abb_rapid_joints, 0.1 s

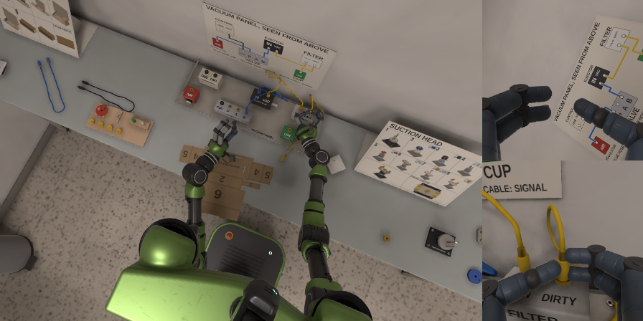R joints -12 24 57 94 -38 -10, 795 -8 81, 98 17 -5, 17 -98 7, 4, tips 0 -10 126, 12 11 130, -12 11 131. L joints 20 -17 134 52 -51 -35, 532 250 324, 84 -16 51, 46 -29 -84, 23, tips 0 20 130, 12 -20 131, -12 -19 131. Torso joints 639. Base. Camera 170 72 1438, 21 8 -97, 38 -92 0
T_ROB_R: MoveAbsJ [-11.6,23.8,57.1,94.1,-38.2,-10.0], vmax, fine, tool0;
T_ROB_R: g_MoveTo 3.9;
T_ROB_R: Set_thumb [0.0,-10.0,125.7];
T_ROB_R: Set_index [11.5,10.8,129.6];
T_ROB_R: Set_middle [-11.5,11.2,130.6];
T_ROB_L: MoveAbsJ [19.9,-17.2,134.4,51.5,-51.3,-34.6], vmax, fine, tool0;
T_ROB_L: g_MoveTo 22.6;
T_ROB_L: Set_thumb [0.0,20.4,129.9];
T_ROB_L: Set_index [11.5,-19.5,131.0];
T_ROB_L: Set_middle [-11.5,-19.1,130.6];
Set_torso [638.7];
Set_base [0.0,0.0,0.0];

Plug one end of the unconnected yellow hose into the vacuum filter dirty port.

T_ROB_R: MoveAbsJ [-11.6,23.7,57.3,93.6,-38.2,-9.4], vmax, fine, tool0;
T_ROB_R: g_MoveTo 0.0;
T_ROB_R: Set_thumb [0.0,1.5,117.7];
T_ROB_R: Set_index [11.5,-0.5,122.6];
T_ROB_R: Set_middle [-11.5,-1.9,122.5];
T_ROB_L: MoveAbsJ [19.9,-17.1,134.4,51.3,-51.4,-34.4], vmax, fine, tool0;
T_ROB_L: g_MoveTo 22.9;
T_ROB_L: Set_thumb [0.0,21.1,130.1];
T_ROB_L: Set_index [11.5,-19.9,131.1];
T_ROB_L: Set_middle [-11.5,-19.5,130.4];
